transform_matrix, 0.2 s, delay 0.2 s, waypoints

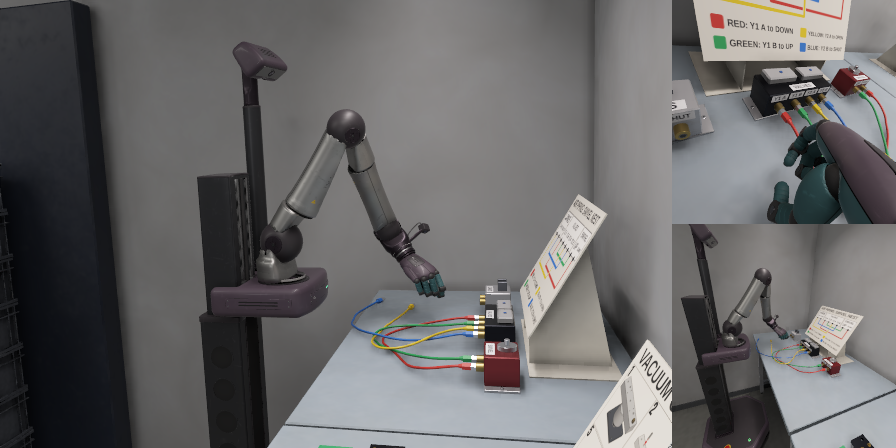R 457 132 68, 26 17 -95, 63 -78 3, 9, tips 17 30 106, 18 65 108, 6 44 74, -10 40 66, -21 39 59. Base. Camera 602 -1560 510, -24 96 -13, 97 23 -5
matrix: 0.734 0.629 0.256 0.457 0.606 -0.777 0.173 0.132 0.308 0.028 -0.951 0.068; gripper: 0.009; thumb: 0.017 0.030 0.106; index: 0.018 0.065 0.108; middle: 0.006 0.044 0.074; ring: -0.010 0.040 0.066; little: -0.021 0.039 0.059
base: 0.000 0.000 0.000

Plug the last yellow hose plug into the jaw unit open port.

matrix: 0.264 0.961 0.085 0.378 0.914 -0.277 0.297 0.205 0.309 -0.001 -0.951 0.058; gripper: 0.010; thumb: 0.016 0.030 0.106; index: 0.018 0.064 0.108
